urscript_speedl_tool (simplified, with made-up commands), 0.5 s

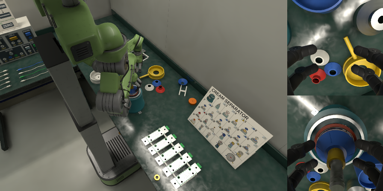R -104 950 861, 0 100 1, -96 0 27, 64, tips 19 -39 141, 18 40 141, -18 39 141, -18 -40 141. L -61 988 1100, 0 100 0, 10 0 99, 57, tips 18 36 137, 18 -37 137, -18 -37 137, -18 37 137. Base. Camera 1919, -2 77 64, 100 2 0

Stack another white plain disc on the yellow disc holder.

right: speedl(in_tool([0.000, 0.001, -0.044, 0.00, 0.00, 0.00]), a=5)
right: rq_move(126)
right: set_thumb([0.000, 0.000, 0.000])
right: set_index([0.000, 0.000, 0.000])
right: set_middle([0.000, 0.000, 0.000])
right: set_ring([0.000, 0.000, 0.000])
left: speedl(in_tool([-0.019, -0.012, 0.016, 0.00, 0.00, -0.14]), a=5)
left: rq_move(139)
left: set_thumb([0.000, 0.000, 0.000])
left: set_index([0.000, 0.000, 0.000])
left: set_middle([0.000, 0.000, 0.000])
left: set_ring([0.000, 0.000, 0.000])
set_base([0.000, 0.000, 0.000])
